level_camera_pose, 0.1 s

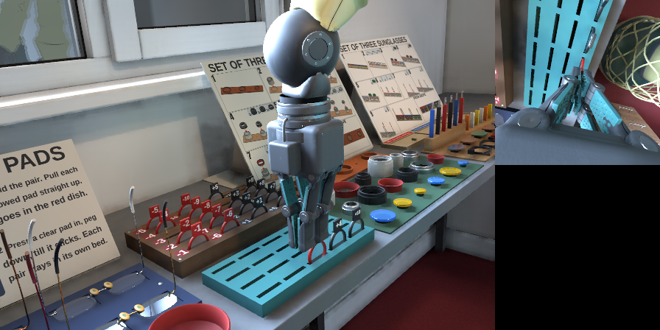R 60 255 513, 0 100 0, 70 0 -71, 3. Camera 294, -2 30 96, 100 8 0
R515564378500600500570500429003

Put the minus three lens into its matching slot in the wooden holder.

R515560378500600500570500429000
